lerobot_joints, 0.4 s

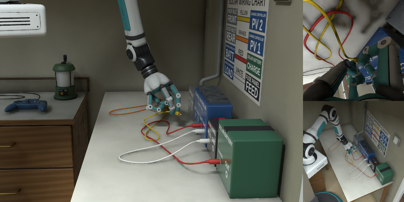R joints -13 66 100 97 -34 -25, 593 -20 68, 26 -51 -82, 37 -73 58, 26, tips 0 28 100, 26 -8 108, 13 13 147, -11 12 145, -25 -8 109. Torso joints 880. Base. Camera -28 -1052 456, 45 85 -28, 89 -46 0
{"j1.pos": -12.9, "j2.pos": 65.7, "j3.pos": 99.7, "j4.pos": 96.7, "j5.pos": -34.1, "j6.pos": -25.3, "grip.pos": 16, "thumb_x.pos": 0.0, "thumb_y.pos": 28.1, "thumb_z.pos": 100.2, "index_x.pos": 25.6, "index_y.pos": -8.1, "index_z.pos": 108.0, "middle_x.pos": 12.6, "middle_y.pos": 13.4, "middle_z.pos": 146.7, "ring_x.pos": -11.1, "ring_y.pos": 11.9, "ring_z.pos": 145.3, "little_x.pos": -25.4, "little_y.pos": -8.5, "little_z.pos": 108.7, "t1.pos": 880.0, "forward.pos": 0.0, "left.pos": 0.0, "turn_left.pos": 0.0}

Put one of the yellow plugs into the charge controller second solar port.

{"j1.pos": -8.3, "j2.pos": 59.5, "j3.pos": 112.1, "j4.pos": 58.8, "j5.pos": -30.0, "j6.pos": -12.5, "grip.pos": 7, "thumb_x.pos": 0.0, "thumb_y.pos": 28.0, "thumb_z.pos": 100.3, "index_x.pos": 25.7, "index_y.pos": -8.1, "index_z.pos": 107.9, "middle_x.pos": 1.1, "middle_y.pos": 11.4, "middle_z.pos": 142.5, "ring_x.pos": 1.7, "ring_y.pos": 8.7, "ring_z.pos": 139.6, "little_x.pos": -24.7, "little_y.pos": -8.2, "little_z.pos": 108.7, "t1.pos": 879.9, "forward.pos": 0.2, "left.pos": -0.1, "turn_left.pos": 0.0}
